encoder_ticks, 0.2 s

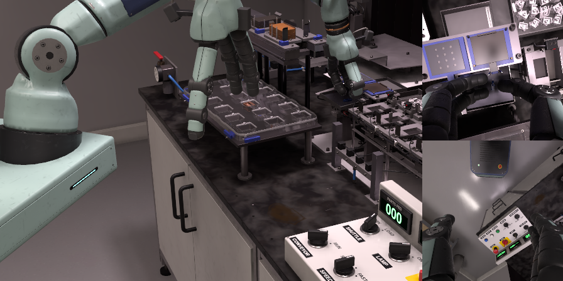R joints -34 36 6 82 -47 92 -70, 528 63 293, 0 0 -100, 0 100 0, 152, tips 0 -92 177, 15 90 178, -15 90 178. L joints 45 47 -11 55 -15 60 58, 545 815 35, 19 12 -98, 60 -80 2, 15, tips 0 20 159, 15 -18 160, -15 -18 160. Torso joints 529. Camera 947 -822 682, -41 81 -42, 90 43 -5
1658,2456,2122,2978,1516,3090,1247,152,0,-92,177,15,90,178,-15,90,178,2559,2583,1919,2668,1873,2730,2710,15,0,20,159,15,-18,160,-15,-18,160,529

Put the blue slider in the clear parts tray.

1658,2457,2122,2977,1516,3090,1247,152,0,-92,177,15,90,178,-15,90,178,2570,2589,1926,2671,1883,2717,2704,16,0,20,159,15,-18,161,-15,-18,161,529
